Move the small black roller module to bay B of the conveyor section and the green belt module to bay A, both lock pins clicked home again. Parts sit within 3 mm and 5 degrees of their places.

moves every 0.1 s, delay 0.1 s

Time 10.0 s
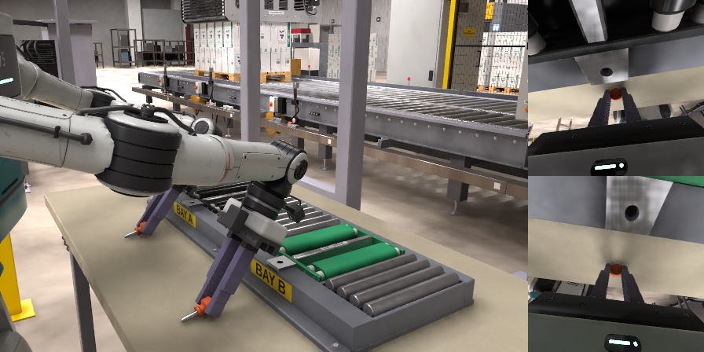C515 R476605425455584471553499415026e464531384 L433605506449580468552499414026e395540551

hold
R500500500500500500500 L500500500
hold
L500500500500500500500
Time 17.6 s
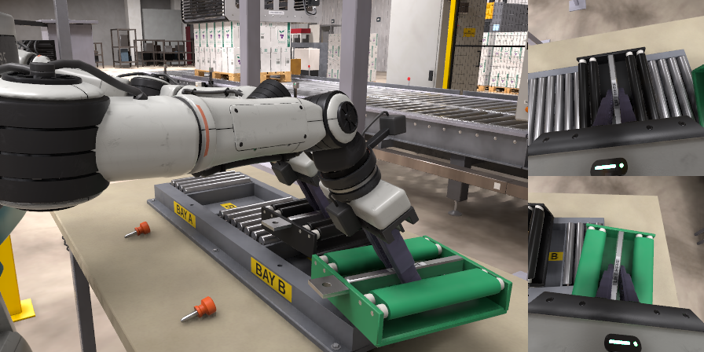C515 R549579398550585519536499407014e460516332 L534582458546584529552501414014e442528487

R502494489500501499500 L502511495500501499500e499504493
R500495495 L500505500e499503500
Le500501501
R498495500
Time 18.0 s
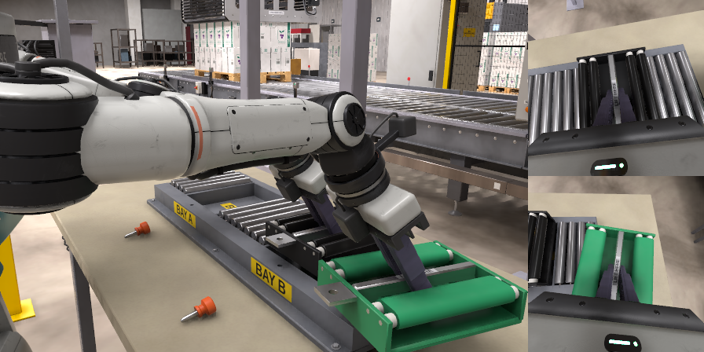C515 R550578395550584518535499406014e460516331 L535586457547584528551501414014e442530485

hold
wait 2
R497495500
R497494500 L498494500
R497493499
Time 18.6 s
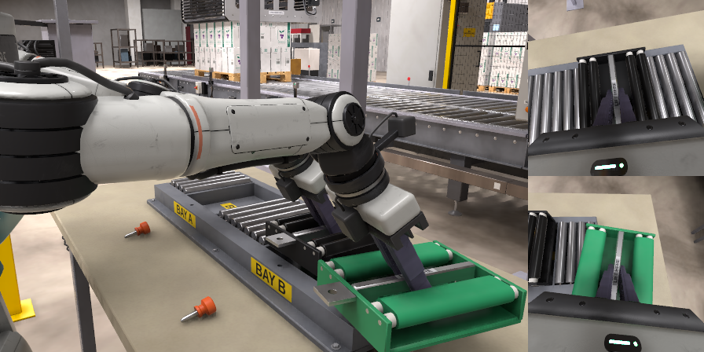C515 R550579395550584518535499406014e460516331 L535586457547584528551501414014e442530485

hold
R498495500
hold
L498496499
L498496498501500499500
L498497498501499499500
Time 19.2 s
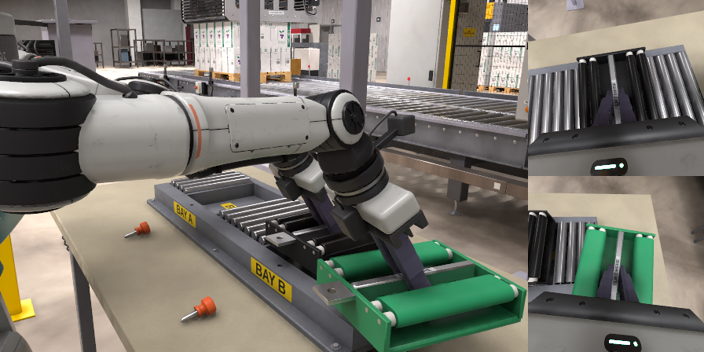C515 R550578395550584518535499406014e460516331 L535586457547584528551501414014e442530485

L498499499
L498501500
L499501499
L499501499
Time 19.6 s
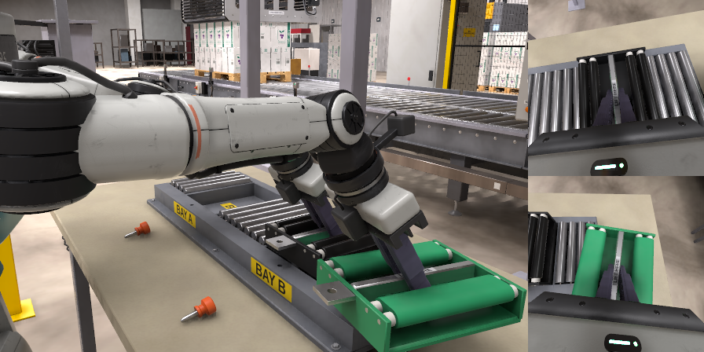C515 R550578395550584518535499406014e460516331 L535587457547583529552501415014e442530484

L499500499
L498501500
L498501500
L498501499
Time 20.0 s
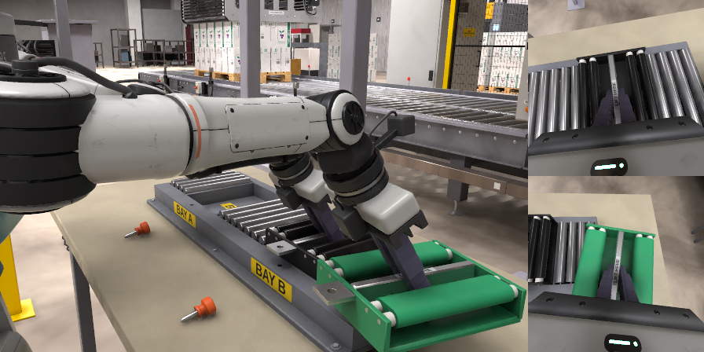C515 R550578395550584518535499406014e460516331 L535590457547583529552501414014e441531483

L499500499
L498500499
L498501500
L498502500
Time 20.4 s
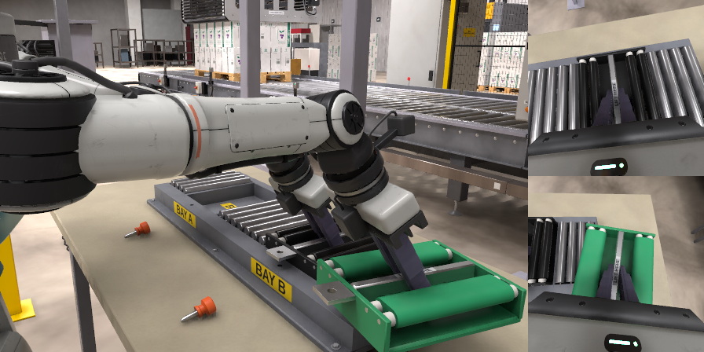C515 R550578395550584518535499406014e460516331 L535592457547583529552501414014e441533483

L498502499
L498501499
L498501499
L498501499
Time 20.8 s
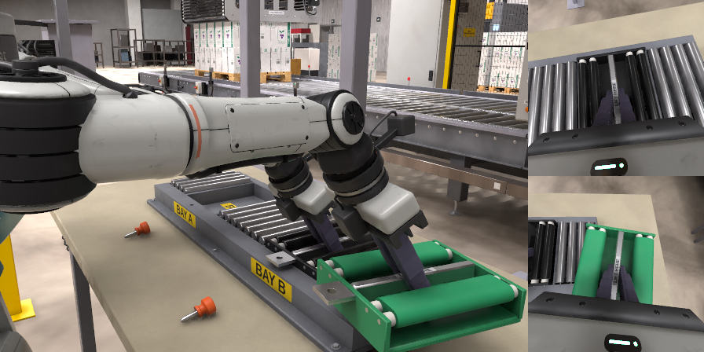C515 R550578395550584518535499406014e460516331 L535595457547583529552501414014e441534482

L498501499
L498501499
L498500499
hold
